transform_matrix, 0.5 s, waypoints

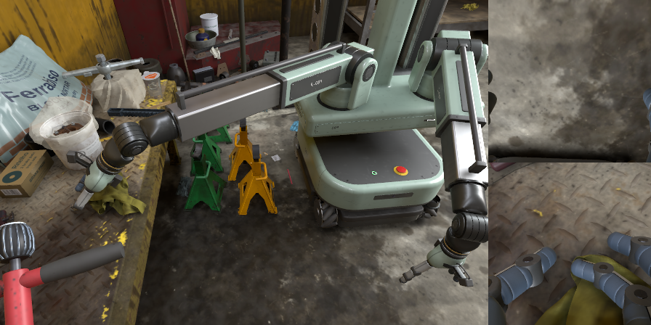R 407 -951 471, 6 -73 -68, -100 0 -8, 28, tips 0 -21 145, 12 40 147, -12 8 143. L 566 -18 196, 0 0 -100, 0 -100 0, 126, tips 0 75 145, 12 -74 147, -12 -74 147. Camera 916 -546 1024, -73 3 -68, 8 100 -4
right matrix: -0.058 -0.996 0.060 0.407 -0.683 -0.004 -0.731 -0.951 0.729 -0.084 -0.680 0.471; gripper: 0.028; thumb: 0.000 -0.021 0.145; index: 0.012 0.040 0.147; middle: -0.012 0.008 0.143
left matrix: 1.000 0.000 0.000 0.566 0.000 -1.000 0.001 -0.018 0.000 -0.001 -1.000 0.196; gripper: 0.126; thumb: 0.000 0.075 0.145; index: 0.012 -0.074 0.147; middle: -0.012 -0.074 0.147

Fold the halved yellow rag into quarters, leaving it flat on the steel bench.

right matrix: -0.059 -0.996 0.059 0.407 -0.685 -0.003 -0.729 -0.951 0.726 -0.084 -0.682 0.471; gripper: 0.037; index: 0.012 0.041 0.147; middle: -0.012 0.025 0.150
